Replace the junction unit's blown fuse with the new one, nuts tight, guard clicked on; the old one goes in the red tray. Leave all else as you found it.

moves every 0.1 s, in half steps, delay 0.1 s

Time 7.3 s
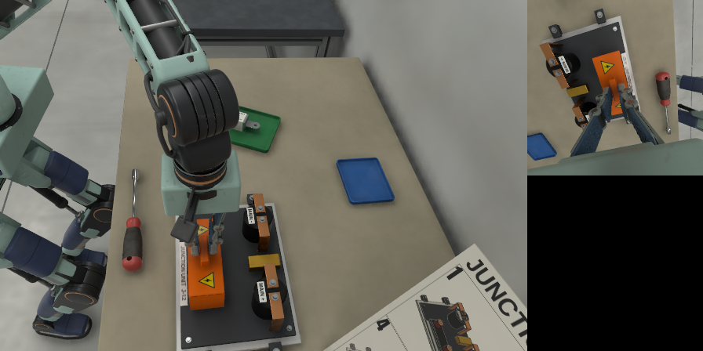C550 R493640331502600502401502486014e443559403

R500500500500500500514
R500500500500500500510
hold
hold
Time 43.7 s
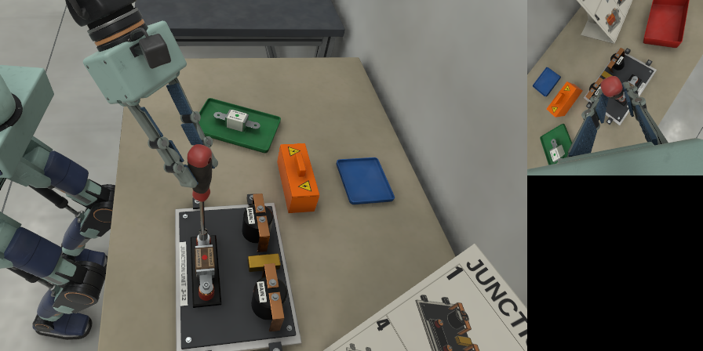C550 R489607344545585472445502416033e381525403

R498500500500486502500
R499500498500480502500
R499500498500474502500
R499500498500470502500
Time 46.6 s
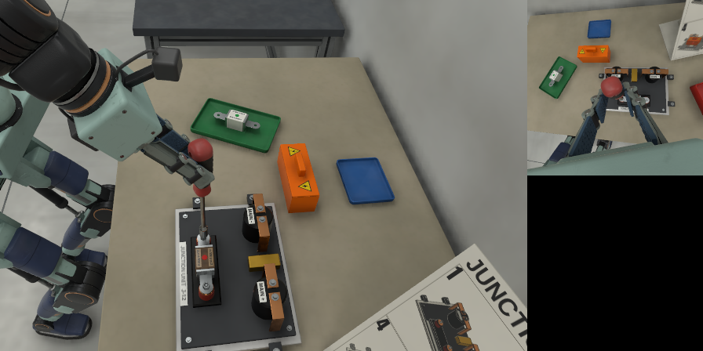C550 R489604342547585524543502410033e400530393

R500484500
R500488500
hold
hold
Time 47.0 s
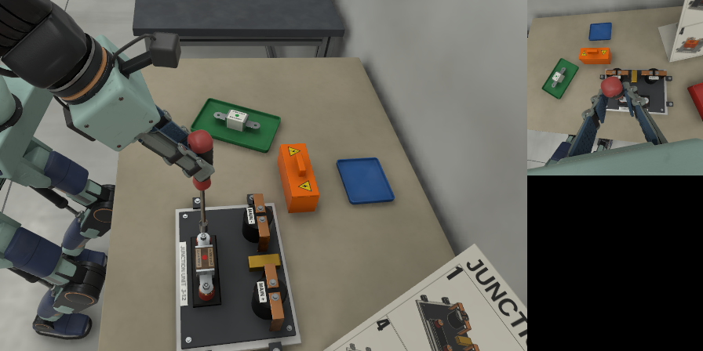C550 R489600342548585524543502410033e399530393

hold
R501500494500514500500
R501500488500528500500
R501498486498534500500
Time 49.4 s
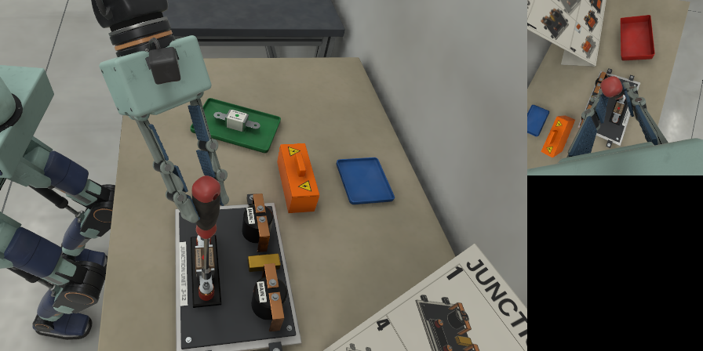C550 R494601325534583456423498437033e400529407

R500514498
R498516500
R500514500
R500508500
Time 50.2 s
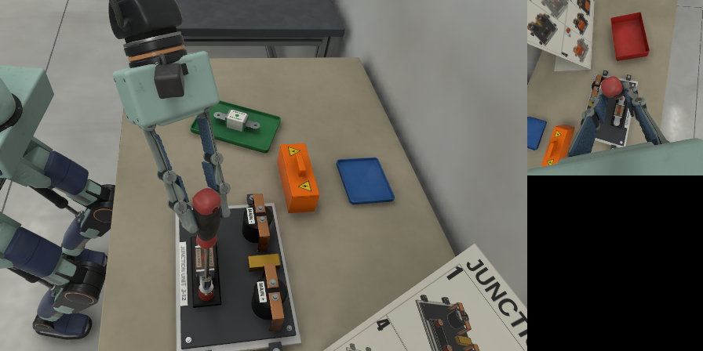C550 R494605324530583454418498443033e404531408

hold
R500504502
R498504501500502500500
R498504500
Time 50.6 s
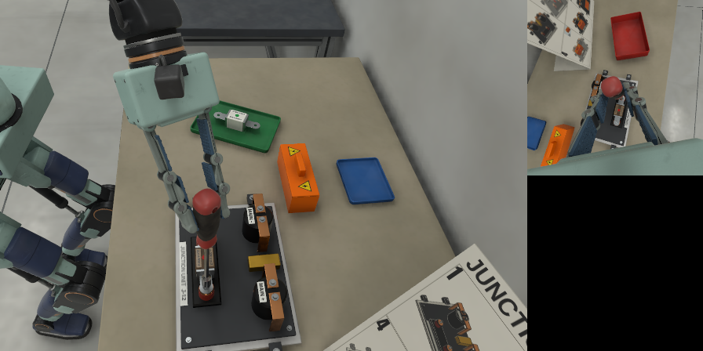C550 R494605324530583454418498443033e404531409

R500504498500504500500
R500504498500506502500
R500504498500506502500
R499504498500506500500
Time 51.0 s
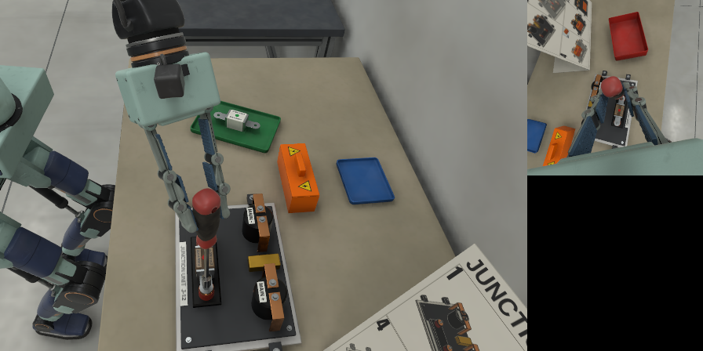C550 R494605324529583453416498445033e404531409

R499504496500508500500
R500504498500510500500
R500504498500510500500
R500504498500510500500
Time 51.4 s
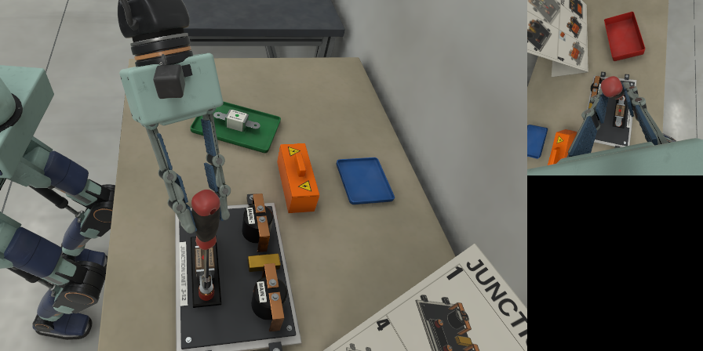C550 R494605324527583451413499451033e406532410

R500504498500510500500
hold
hold
hold
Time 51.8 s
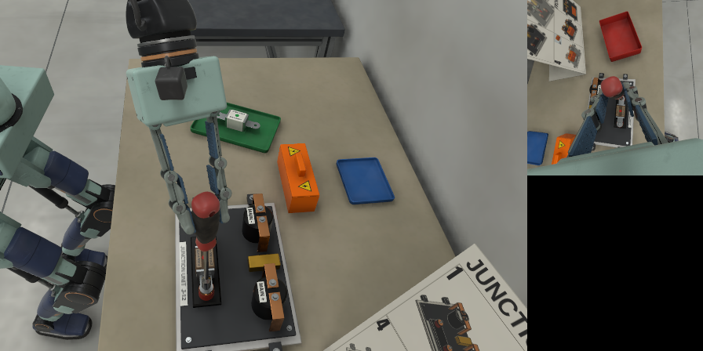C550 R494606324524583450411499455033e408533411

hold
R497502495502498499500
R496502491506496499500
R496502491
R497502495502498499500
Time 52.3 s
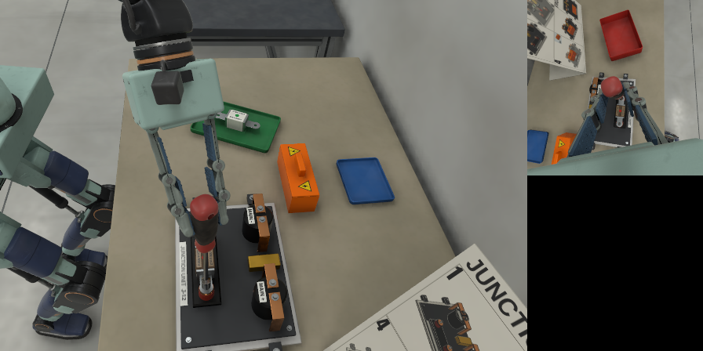C550 R494606322526584453411501454033e408532409

R498502500
R499502498502500500500
R500502498502500500500
hold
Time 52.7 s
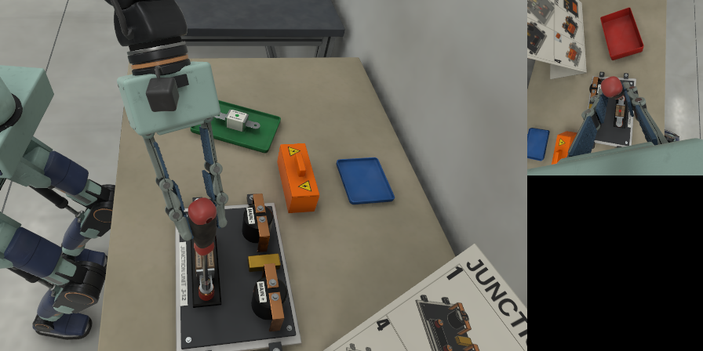C550 R494607322526585454412502453033e407532408

hold
R498498500500494500500
R498500500500488500500
hold
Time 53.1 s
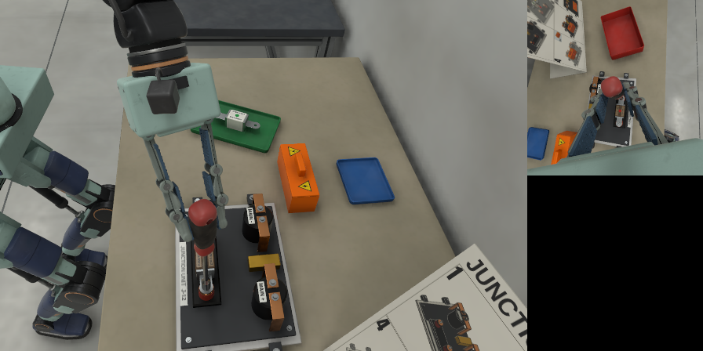C550 R494607322528585455413502450033e406531408

R500498500
hold
hold
R500500500500494500500
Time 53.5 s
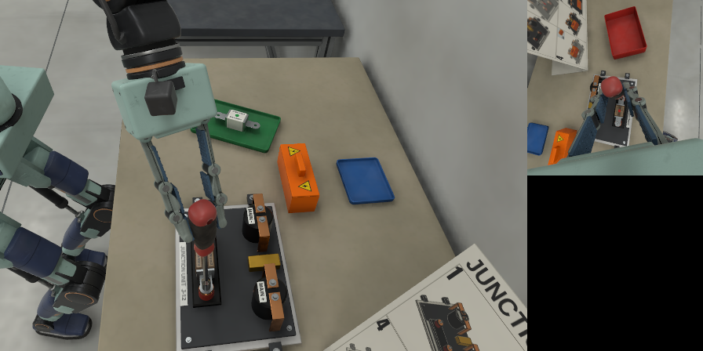C550 R493607322529585456414502448033e406531407

R500500500500490500500
hold
hold
hold
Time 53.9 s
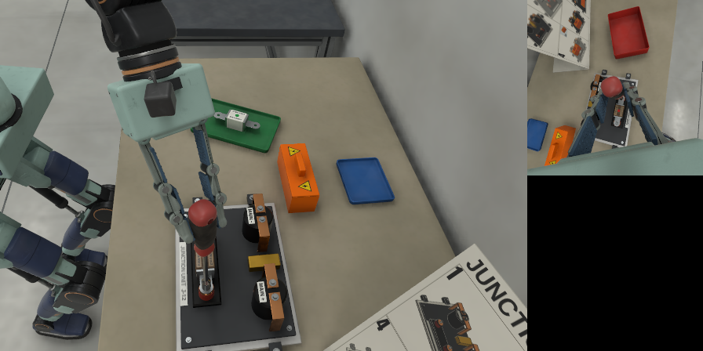C550 R493607322531585457417502445033e405531407

R498498500500494500500
R498498500500490500500
hold
hold
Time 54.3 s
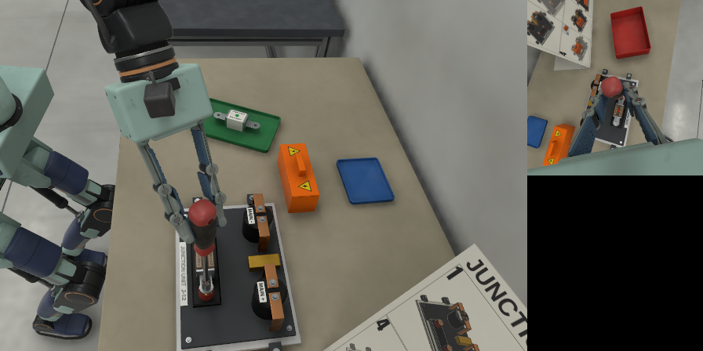C550 R493607322532585458419502442033e403530406

hold
R498498500500494500500
R498498500500486500500
R498498500500478500500
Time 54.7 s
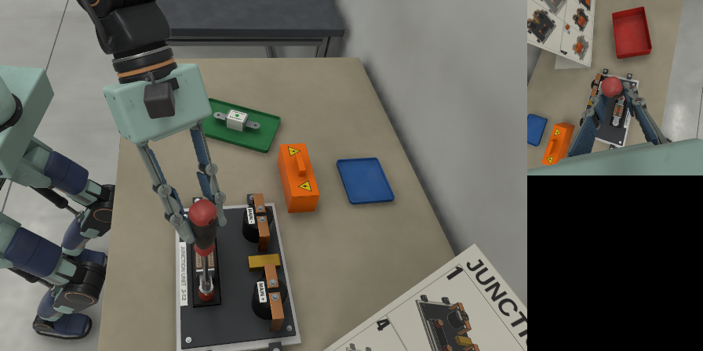C550 R493607322533585459420502440033e403530405

R498498500500472500500
R499500498500470500500
R499500498500470500500
R498500500500470500500
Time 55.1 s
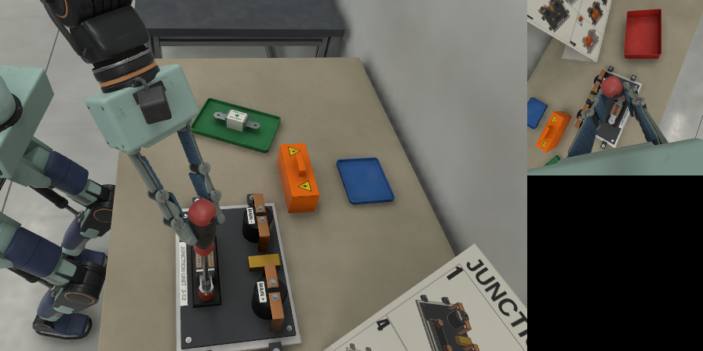C550 R493607321542585467435502424033e398529401

R498500500500470500500
R500500498500470500500
R500500498500470500500
R500500498500470500500
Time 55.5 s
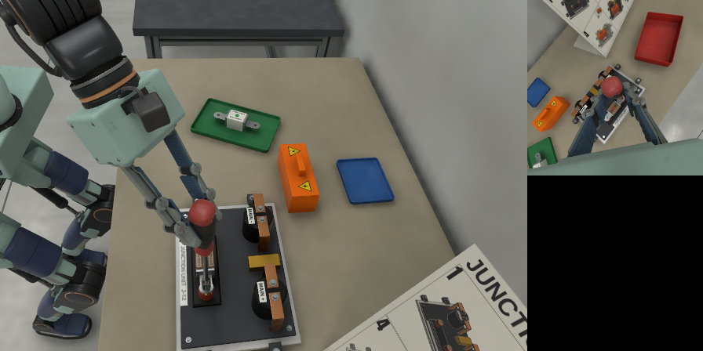C550 R493607321548585478455502411033e397529397

R500500498500470500500
R499500498500470500500
R498498500500470500500
R500498498500470500500
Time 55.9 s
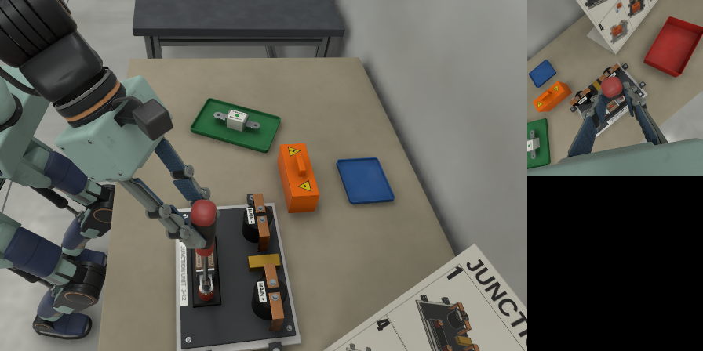C550 R492607321552585488473502404033e398529394

R500500498500470500500
R500500498500470500500
R499500498500470500500
R500500498500470500500
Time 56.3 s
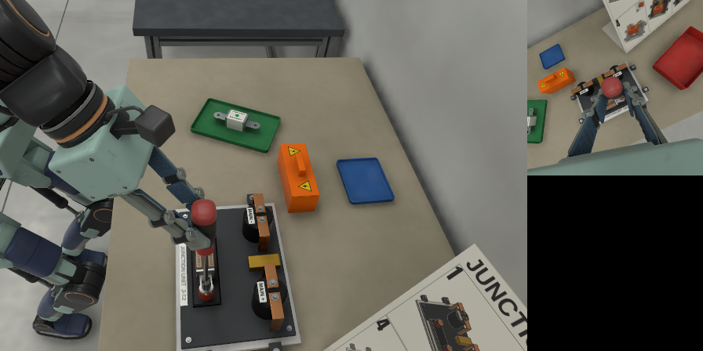C550 R492607320553585500496502400033e401531389

R500500498500470500500
R500500498500470500500
R500500498500472500500
R500500498500472498500
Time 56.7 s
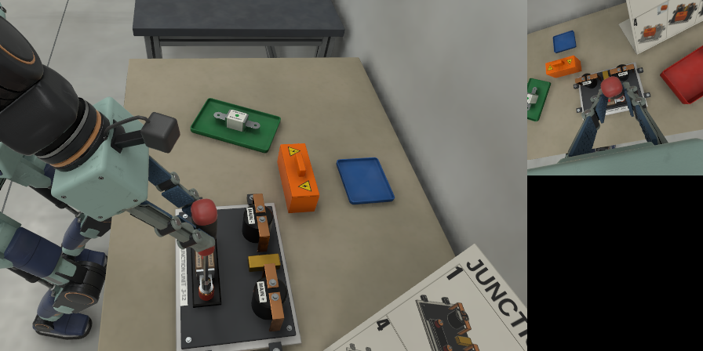C550 R492607320551585514523502403033e406535381

R500500498500472498500
R500500498500476500500
R500500498500484500500
R500500500500492498500
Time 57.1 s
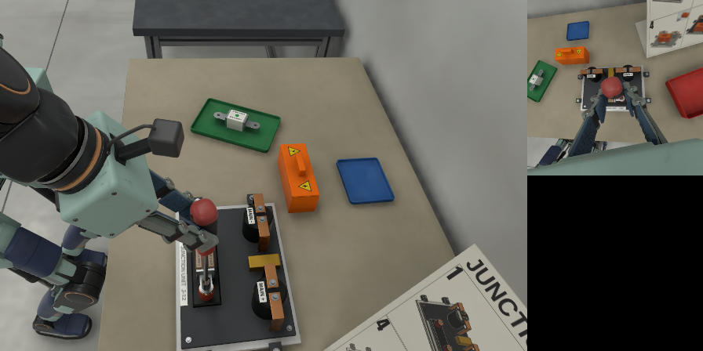C550 R493607319547585523541502409033e409539375

hold
hold
R502500500500500500500
hold
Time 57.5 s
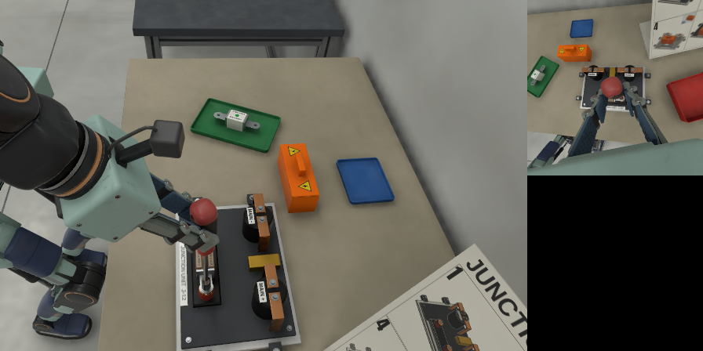C550 R492607319547585524543502410033e409539375

R500498500
R500496500
R500490500
R500484500
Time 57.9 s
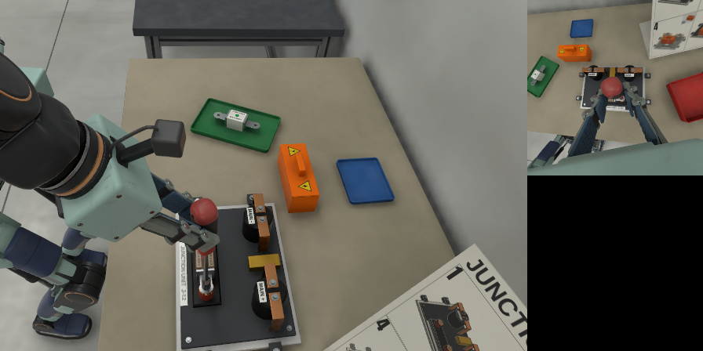C550 R492606319547585524543502410033e409539375

R500480500
R500480500
R498480500
R498484500
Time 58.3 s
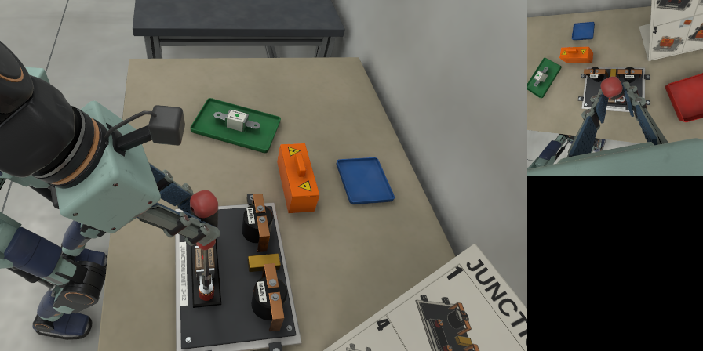C550 R492602319547585524543502410033e409539375

R500488500
R500494500
R500498500500498500500
hold
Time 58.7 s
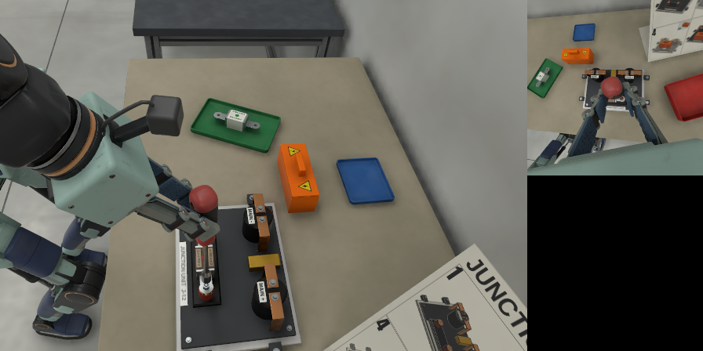C550 R492600319547585525543502410033e409539375

hold
R506490501504508507500
R512480503508516516500
R517482506509520521500
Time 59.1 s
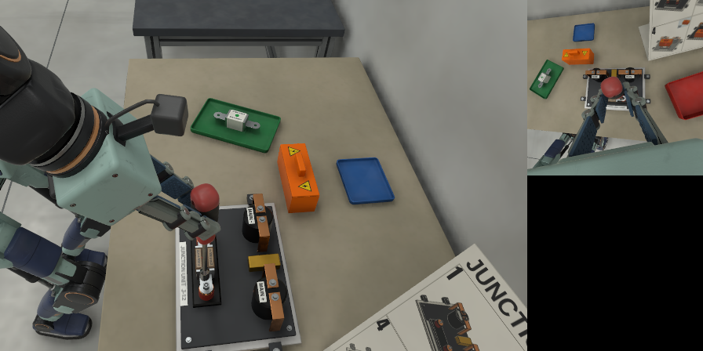C550 R494598319543587525538508408033e411540374

R515488508509520521500
R512496509511520521500
R512506509511520521500
R512514509511520521500
